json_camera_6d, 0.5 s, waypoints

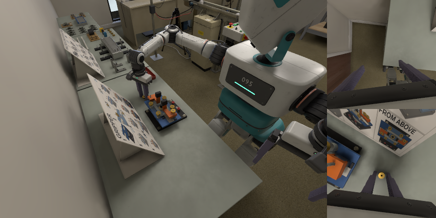R -120 -78 951, 5 68 73, -80 -41 44, 36. L 324 180 418, 5 68 73, -70 -50 51, 128. Base. Camera 651, -5 -68 -73
{"right": {"position": [-0.120, -0.078, 0.951], "rotation": [-0.602, 0.603, -0.524, -0.797, -0.412, 0.442], "gripper": 0.036}, "left": {"position": [0.324, 0.180, 0.418], "rotation": [-0.710, 0.537, -0.455, -0.702, -0.496, 0.511], "gripper": 0.128}, "base": [0.000, 0.000, 0.000]}

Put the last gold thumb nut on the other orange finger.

{"right": {"position": [-0.119, -0.078, 0.951], "rotation": [-0.601, 0.603, -0.525, -0.797, -0.412, 0.441], "gripper": 0.000}, "left": {"position": [0.325, 0.180, 0.418], "rotation": [-0.713, 0.534, -0.454, -0.699, -0.498, 0.513], "gripper": 0.128}, "base": [0.000, 0.000, 0.000]}
